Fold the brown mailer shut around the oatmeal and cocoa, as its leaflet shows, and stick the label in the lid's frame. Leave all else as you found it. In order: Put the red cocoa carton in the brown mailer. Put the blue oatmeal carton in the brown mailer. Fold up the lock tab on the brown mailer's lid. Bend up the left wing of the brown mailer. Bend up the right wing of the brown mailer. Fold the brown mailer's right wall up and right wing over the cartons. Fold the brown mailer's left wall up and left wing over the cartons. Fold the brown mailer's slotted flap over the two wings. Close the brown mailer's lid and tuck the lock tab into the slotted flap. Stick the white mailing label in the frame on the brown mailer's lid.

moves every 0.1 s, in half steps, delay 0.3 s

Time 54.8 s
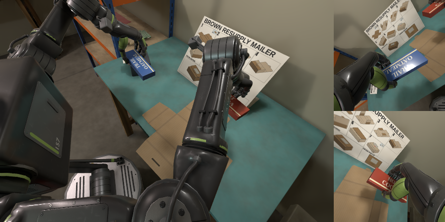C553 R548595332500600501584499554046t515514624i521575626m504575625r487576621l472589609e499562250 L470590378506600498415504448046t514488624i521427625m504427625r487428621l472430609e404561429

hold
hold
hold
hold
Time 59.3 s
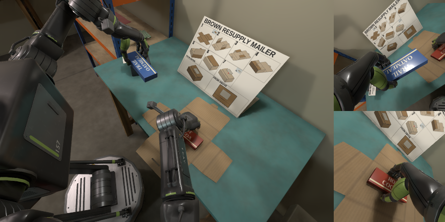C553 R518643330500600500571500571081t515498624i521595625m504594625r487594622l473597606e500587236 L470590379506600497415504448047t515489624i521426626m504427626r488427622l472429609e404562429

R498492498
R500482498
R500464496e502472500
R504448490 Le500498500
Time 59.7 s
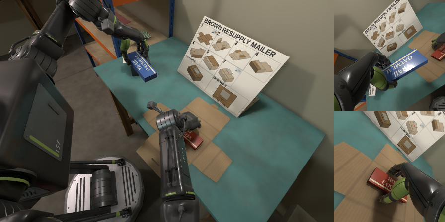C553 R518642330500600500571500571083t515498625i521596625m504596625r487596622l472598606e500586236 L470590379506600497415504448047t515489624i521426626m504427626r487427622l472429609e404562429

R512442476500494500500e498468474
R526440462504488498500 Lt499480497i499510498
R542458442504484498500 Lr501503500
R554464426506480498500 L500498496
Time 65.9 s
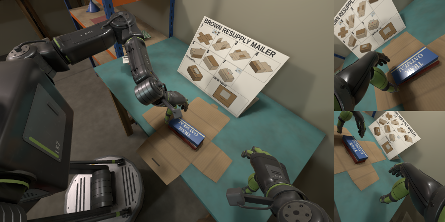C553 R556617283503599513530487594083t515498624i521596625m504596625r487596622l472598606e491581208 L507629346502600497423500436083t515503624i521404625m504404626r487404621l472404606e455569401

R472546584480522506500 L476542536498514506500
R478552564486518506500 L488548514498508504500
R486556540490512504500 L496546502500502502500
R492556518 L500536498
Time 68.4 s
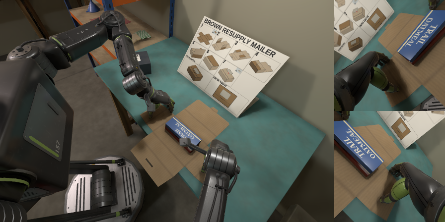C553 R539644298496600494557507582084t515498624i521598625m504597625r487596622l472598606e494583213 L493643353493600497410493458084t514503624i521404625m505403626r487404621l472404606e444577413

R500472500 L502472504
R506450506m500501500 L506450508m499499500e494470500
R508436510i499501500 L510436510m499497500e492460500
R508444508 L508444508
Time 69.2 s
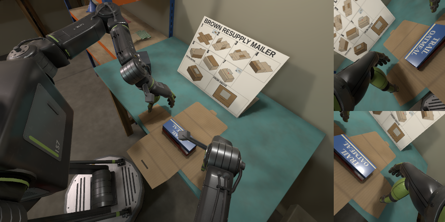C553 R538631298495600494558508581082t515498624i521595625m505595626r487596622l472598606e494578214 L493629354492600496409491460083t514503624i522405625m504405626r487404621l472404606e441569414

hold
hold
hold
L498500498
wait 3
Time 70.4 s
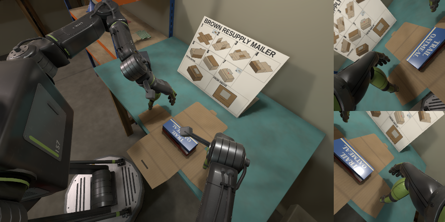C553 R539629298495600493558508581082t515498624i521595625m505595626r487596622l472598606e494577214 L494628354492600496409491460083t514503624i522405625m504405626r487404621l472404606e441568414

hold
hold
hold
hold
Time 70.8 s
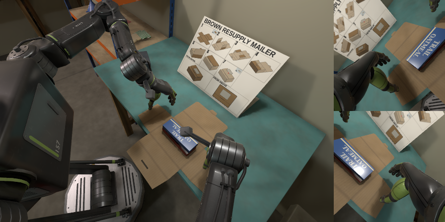C553 R539629298495600493558508581082t515498624i521595625m505595626r487596622l472598606e494577214 L494628354492600496409491460083t514503624i522405625m504405626r487404621l472404606e441568414

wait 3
Li499499500
Lt500502500i498497500m500510499r500506500
Lt500505500i496494500m500533486r500528494l502515504
Lt500508499i495492499m502548463r502550473l506544496
Lt501507498i496494498m502536456r502545454l508557471
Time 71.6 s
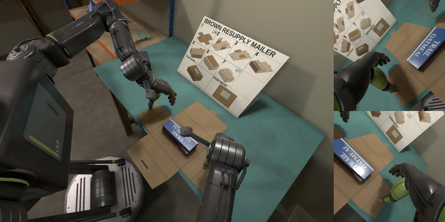C553 R539629298495600493558508581082t515498624i521595625m505595626r487596622l472598606e494577214 L494628354492600496409491460083t514503624i521404625m504405626r487404621l472404606e441568414

Lt501504499m502517466r503525454l504538453
Lr502507472l502512460
Lm500502494r500501490l500500483
Lm500501497l500499494
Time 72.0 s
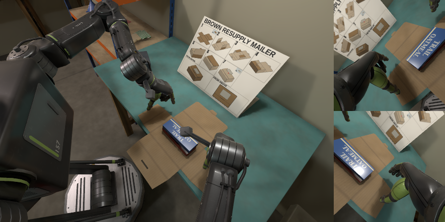C553 R539629298495600493558508581082t515498624i521595625m505595626r487596622l472598606e494577214 L494628354492600496409491460070t515511623i516397625m506454585r490457585l478458591e441568414

Ri500501500 Lr500500499l501500498
Rt514508502i501508498m499504500 Lr500500499l500499497
Rt543532496i502521493m499517499r500508499l500501499 Ll501500499
Rt557559480i504533484m500535494r498522495l496508495
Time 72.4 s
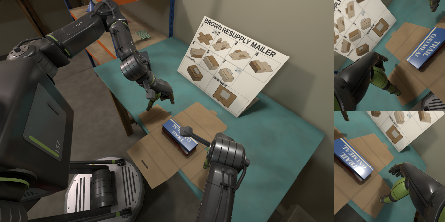C553 R539629298495600493558508581082t515498624i521596625m505595626r487596622l472598606e494577214 L494628354492600496409491460069t515512623i515399625m506457575r490460567l478461561e441568414

Rt541578461i505536477m500543484r496539484l492516490
Rt499578453i504525480m501533483r496534483l490521484
Rt481551468i502513488m500518487r498519487l492517484
Rt482522487i501506494m500508493r499506494l496511487
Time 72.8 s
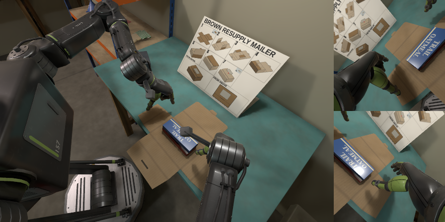C553 R539629298495600493558508581062t576553607i524629610m504630620r485620616l468606601e494577214 L494628354492600496409491460069t515512623i515399625m506457574r490460566l479461560e441568414

Rt492503500i501499501m500497503r500501499l498505494
Rt496494509i502489510m500454519r500483511l500497502
Rt491486515i502477519m501405500r504429514l505460518
Rt483481516i501473519m501404459r507401479l514423499
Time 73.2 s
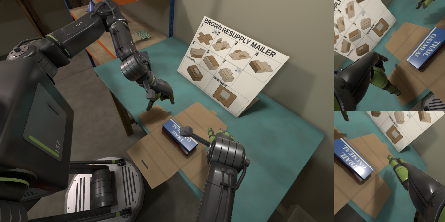C553 R539629298495600493558508581028t558602576i527643598m504647607r483639603l461621587e494577214 L494628354492600496409491460069t515512623i515399625m506457574r490460566l479461560e441568414

Rt480484510m501442443r506424444l516425464
Rt484489506i500488506r503468447l505459452
Rt492497499l505491469
Rt497498500m500500493r500500493l504501491
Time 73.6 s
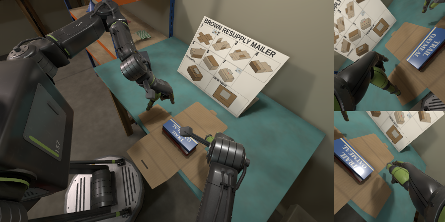C553 R539629298495600493558508581000t541584593i529615620m505541581r490540588l472545589e494577214 L494628354492600496409491460069t515512623i515399625m506457574r490460566l479461560e441568414

Rt500498500m500501495r500501495l501501495 L500498500t500496501i500504500
R501500504500498498500m500501496 L510500500t500489501i500511500
R503502511502494499500l500500498 L522502501500502502500t500486501
R509508523509488498500l500500499 L547506503t500488498i500506498
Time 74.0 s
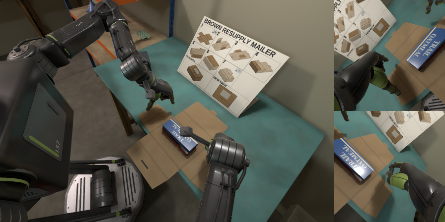C553 R539629298495600493558508581000t533580594i529610622m506540565r490537561l478537557e494577214 L494628354492600496409491460068t515511623i515400626m506457574r490460566l479461560e441568414

R515512532514480495500 L570510507500502502500t500490493i500508488
R519516540516476494500 L589514507499504504500t500488485i500512482e534508471
R521518547516472494500 L597516507499506504500t500489485i500510485e537508466
R523518549518470494500 L601516508500504502500t500490489i500502493e541512459
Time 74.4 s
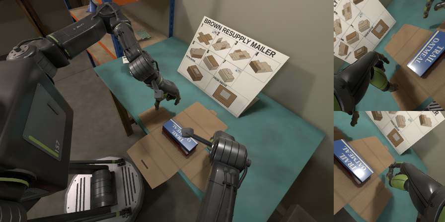C553 R541631303497600499551502586000t533578595i529610622m506540564r490537559l478538554e495580216 L504630355490599496409490461044t516495622i515413623m506457574r490460566l479461560e445570412

R521518548520472493500 L600518510500504502500t501495495i501503498
R521518548518472492500 L600516510498504501500
R523518547518470492500 L601514508498504501500t501495499r500500499l500500499
R522516543516472494500 L593516508500504502500t500499500
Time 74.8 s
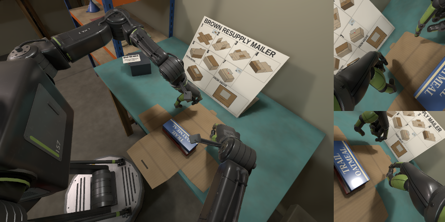C553 R547636314501599512531488594000t533578595i529610622m506540564r490537559l478538554e498589224 L527634357486599495408485464027t516482607i516423608m506457574r490460566l479461560e454573402

R518514537514478493500 L582514508500504500500t500496499i501505499m500500499r500500499
R510510527512484495500 L560508507t500502500i500501500m501500500r500500501
R504506516507490498500 L534504502500502500500m501500500r500500501l500500501
R502500509502494499500 L515500499m500500501
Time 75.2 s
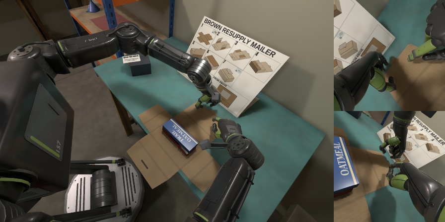C553 R552640324501597524511476596000t533578595i529610622m506540564r490537559l478538554e499597236 L548637359483598494407482468022t517479606i517426607m506457574r490460566l479461559e463579388

L502498500500500498500
hold
L498498501
hold
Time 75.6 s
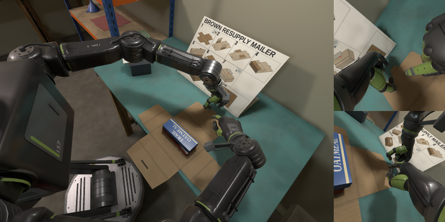C553 R553641326501596528505472596000t533578595i529610622m506540564r490537559l478538554e499599240 L553638359483598495407482469024t517481606i517426607m506457575r490460566l478461560e466580382

hold
R498496500
hold
R498496500
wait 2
R496504499 L498504500
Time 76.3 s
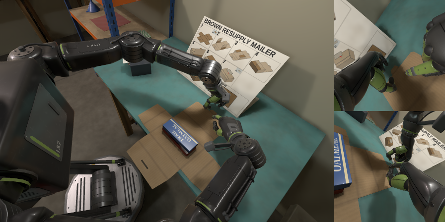C553 R553641326501596527505473596000t533578595i529610622m506540564r490537559l478538554e499599240 L553638359483598495407483468024t517481606i517426607m506457575r490460567l478461560e466580383

R497514497e498502501 L500514500
R497524497 L500524500
R497528495 L500530500
R497528497 L498530500
R498522500 L496522501
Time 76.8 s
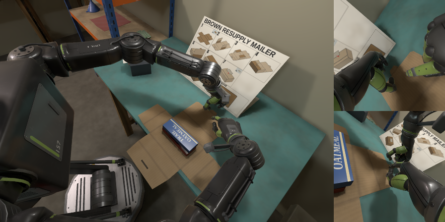C553 R553644326501596527505473596000t533578595i529610622m506540564r490537559l478538554e499600240 L553641359483598495407483468024t517481606i517426607m506457575r490460567l478461560e466582382

R496518501 L496516501e501502494
R496514501 L498514501e502504492
R498508500 L496512499
R498508500 L496512499i500498502
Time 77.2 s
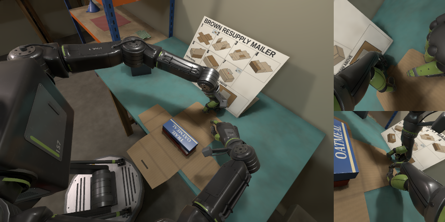C553 R553650325501596527505473596000t533578595i529610622m506540564r490537559l478538554e498603241 L553647359484599495407483468024t517481606i517427607m506457575r490460567l478461560e466584381

L496512499i499497502
Li499497503
R498506501498500500500 Li499496503
Ri500497501 Li499495504
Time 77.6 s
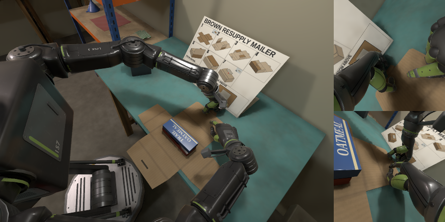C553 R553651325501596528505472596000t533578595i529612621m506540564r490537559l478538554e498604241 L554647360485599495407484468023t517481606i517428606m506457575r490460567l478461560e466585381

hold
R498508500 L493508496i499494504
R498512500i500497501 L489504495
R498514500i500496501 L487502493i499494503
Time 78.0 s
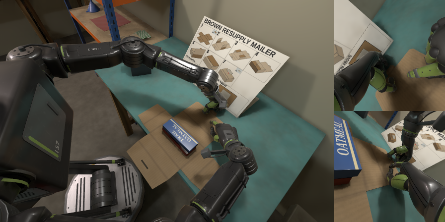C553 R553651325502596529506471596000t533578595i529611621m506540564r490537559l478538554e498604241 L554647360485599495407484468023t517481606i517428606m506457575r490460567l478461560e466585381

R498514501 L486500490
R496514501i499494502 L486500490
Ri499495502 L487500493i500500501
L491498496i500501501
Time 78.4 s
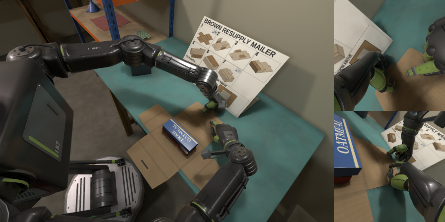C553 R553652325501595530505470595000t533578595i530613620m506540564r490537559l478538554e497605241 L552646358485599495407484468026t517481606i516422609m506457575r490460567l478461560e466584382

L490494498i500502500
L491490496i501504500
L489490495i501506499
Ri498494503 L486490490i501508498
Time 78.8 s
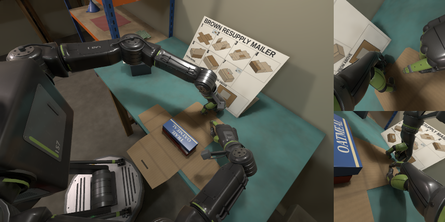C553 R553652325501595530506470595000t533578595i530613620m506540564r490537559l478538554e497605241 L551646357484599495407483468028t517481606i515420610m506457575r490460567l478461560e465583383

L484492488i502510497
Ri497493503 L483494485i502511496
R498512500i496492504 L482496481i502513495
Ri496491504 L486498490i500502499
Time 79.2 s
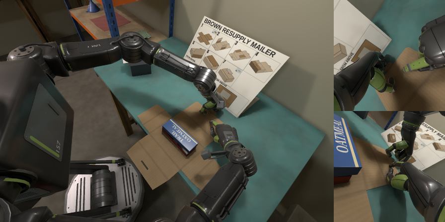C553 R553652326501595530505470595000t533578595i531613620m506540564r490537559l478538554e497605241 L549644357484599495407483467029t517481606i515418610m506457575r490460567l478461560e465582385

Ri496490504 L487500493i500497501
Ri497489504 L487504495
L489506493
L491508494
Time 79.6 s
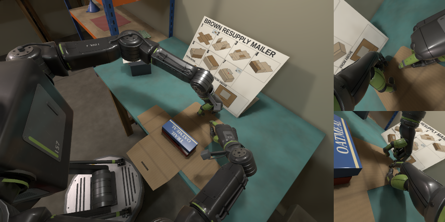C553 R553652326501595530505470595000t533578595i530613621m506540564r490537559l478538554e497605241 L546644353484599495407483468023t517481606i517428607m506457575r490460567l478461560e464582386

Ri496490503 L491510494
L494508499
Ri496490503 L498506501
Ri496489504
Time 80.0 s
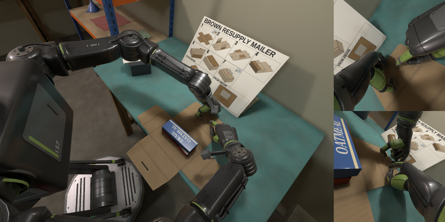C553 R553652326501595531505469595000t533578595i530612621m506540564r490537559l478538554e497605241 L544646352484599495407483468024t517481606i517426607m506457575r490460567l478461560e464582387

Li499499501
hold
Ri497488504
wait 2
Ri496487504
Li499499502
hold
L496504501i499498502
hold
Ri497487504
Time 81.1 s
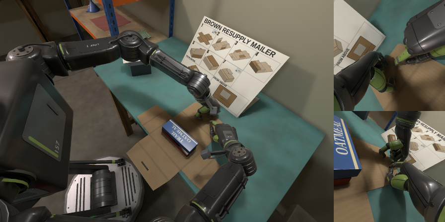C553 R553652326501595531505469595000t533578595i529611621m506540564r490537559l478538554e497605242 L544646352484599495407484468024t517481606i516427607m506457575r490460567l478461560e464583387

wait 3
Ri496486504
hold
hold
L497498503
L497490505500498502500
L504482509
L513478514500498500500i500501499
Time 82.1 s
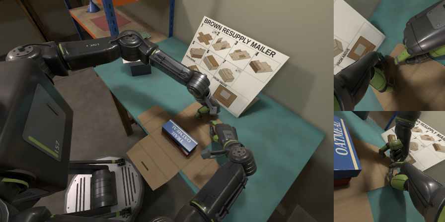C553 R553651326501595531505469595000t533578595i529610621m506540564r490537559l478538554e497605242 L544646352484599495407483468025t517481606i516425608m506457575r490460567l478461560e464582387

L523484522500498500500e505492489
Ri497487503 L532494529e512498478
L531504526
L522514518
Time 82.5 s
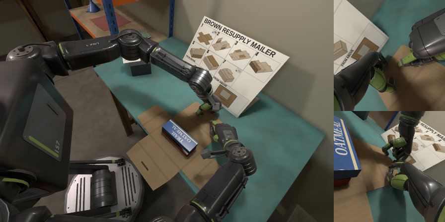C553 R553651326501595531505469595000t533578595i529610621m506540564r490537559l478538554e497605242 L546643355484599494407483467025t517481606i516425608m506457575r490460567l478461560e464581386

Ri497486504 L510520509
Ri497487504 L501520502
L498512501
Ri497486504 L496506499
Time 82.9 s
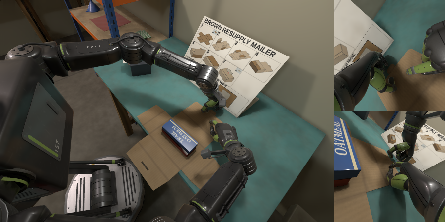C553 R553651326501595531505469595000t533578595i529609621m506540564r490537559l478538554e497605242 L551645359483598494407482467025t517481606i516426608m506457575r490460567l478461560e466583382

L493504494
L490504491
L487504493
L489504493
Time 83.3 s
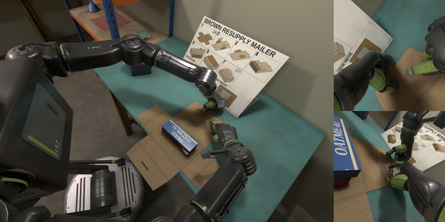C553 R553651326501595531505469595000t533578595i529610621m506540564r490537559l478538554e497605242 L551647359484599494407483467025t517481606i516426607m506457575r490460567l478461560e466584383

Ri496486504 L491504494
Li501504500
hold
Ri496486505 Li501506500
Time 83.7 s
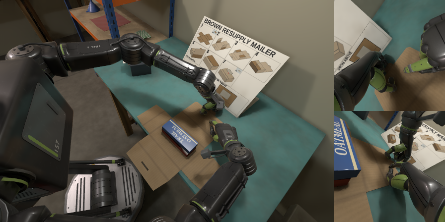C553 R553651326501595531505469595000t533578595i529609621m506540564r490537559l478538554e497605242 L550647358485599494407484466026t517481606i516423608m506457575r490460567l478461560e465584384

hold
Ri496487504 Li501507499
hold
Ri497488504 L493504494i501508499
L491504494
L489502493i501509499
Ri496489503 L490502491
L492502492i502511498
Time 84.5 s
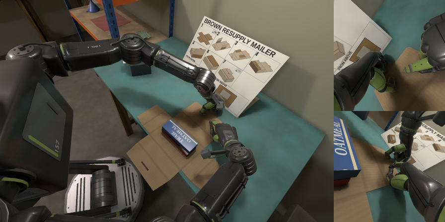C553 R553651326501595531505469595000t533578595i529610622m506540564r490537559l478538554e497605242 L550647358485599495407484466026t517481606i516423608m506457575r490460567l478461560e465584384

L492500492
Ri496488503 L491498494i502512497
Li502512497
Ri495488503 L494498492i502512496
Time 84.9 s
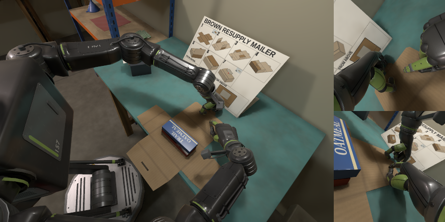C553 R553651326501595531505469595000t533578595i529610622m506540564r490537559l478538554e497605241 L550646358485599495407484466026t517481606i516422608m506457575r490460567l478461560e465583384

Li502512496
hold
Li502513496
hold
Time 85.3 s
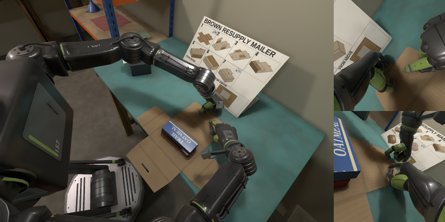C553 R553651326501595531504469595000t533578595i530609621m506540564r490537559l478538554e497605241 L549646358484599495407483466026t517481606i516424609m506457575r490460567l478461560e465583384

L494498492i502513495
Ri494489503 L494498492500500502500
L494496490500498502500
L494494490498498500500
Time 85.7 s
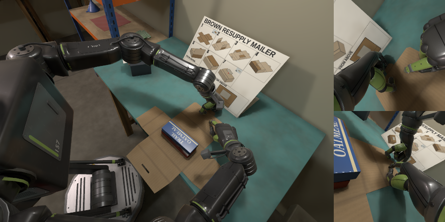C553 R552651326501595531504469595000t533578595i530608621m506540564r490537559l478538554e497605241 L549646358484599495407483466025t517481606i516425609m506457575r490460567l478461560e465583384

Ri494489504 L492494490i502512495
Ri494490504 L492494490500500500500
hold
Ri493490503 L492498490
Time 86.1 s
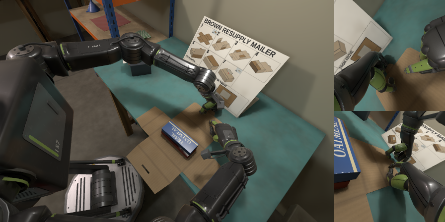C553 R552651326501595531504469595000t533578595i529608621m506540564r490537559l478538554e497605241 L549646358484599494408483464025t517481606i516426608m506457575r490460567l478461560e465583384

Ri493490503
Li501504500
Ri495490503 Li499494503
Ri496490503 Li498490504
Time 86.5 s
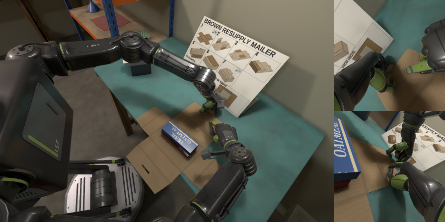C553 R552651326501595531504469595000t533578595i528609622m506540564r490537559l478538554e497605242 L549644357484599494408483464020t517481606i518435604m506457575r490460567l478461560e465582384

Ri496491503 Li498491503
hold
Ri496491503
Ri497490503 L501498502
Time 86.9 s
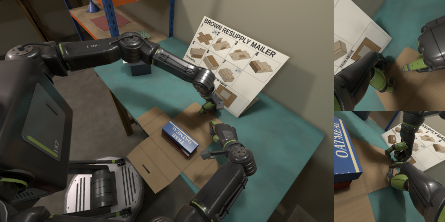C553 R552651326501595531504469595000t533578595i527609622m506540564r490537559l478538554e497605242 L548645356484599494408483464023t517481606i517429607m506457575r490460567l478461560e465583384

Li500499501
hold
hold
hold
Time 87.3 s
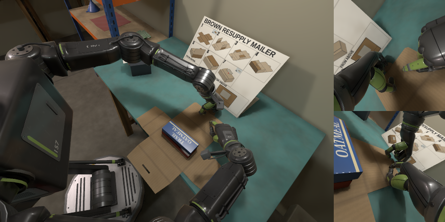C553 R552651326501595531504469595000t533578595i528610622m506540564r490537559l478538554e497605242 L549645357484599494408483464024t517481606i516426607m506457575r490460567l478461560e465583384

Ri496491502 L501496504
L504494509i500500499
L507498512
Ri497490503 L509506513
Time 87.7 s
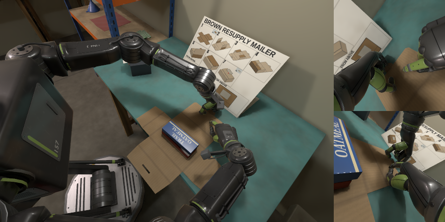C553 R553651326501595531504469595000t533578595i528610622m506540564r490537559l478538554e497605242 L549645357484599494408483464025t517481606i516426608m506457575r490460567l478461560e465582384

L506512508
L501512502
L496508499
Ri496490504 L493502496
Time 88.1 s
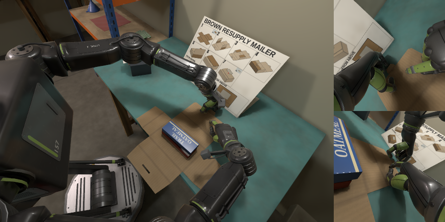C553 R553652326501595531504469595000t533578595i529610621m506540564r490537559l478538554e497605242 L550645359484598494408483464024t517481606i516426607m506457575r490460567l478461560e465584383

L491500496
Ri496489504 L491498494
L491498494
L491498494
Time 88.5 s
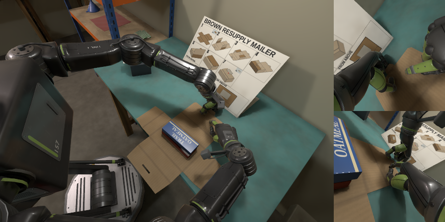C553 R553652326501595531504469595000t533578595i529610621m506540564r490537559l478538554e497605242 L550647358484599494408483464024t517481606i516426607m506457575r490460567l478461560e465584384

L491496494i500503500
L492494492
Ri496490503 L492494492i501506500
L490494491
